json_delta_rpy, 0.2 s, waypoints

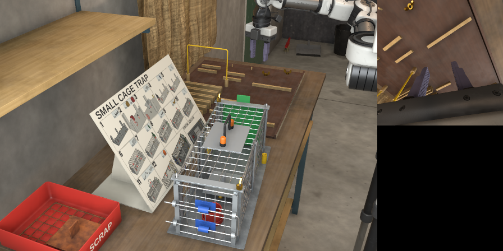R 623 -232 154, 0 1 -100, -94 33 0, 46. Base. Camera 265 1237 732, 35 -78 -51, -92 -40 -2

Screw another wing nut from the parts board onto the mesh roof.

{"arm": {"position": {"x": 2.0, "y": -48.1, "z": -16.3}, "rotation": {"roll": -0.2, "pitch": 0.0, "yaw": 7.5}}, "base": {"forward": 0.1, "left": 0.1, "turn_left": 0.0}}
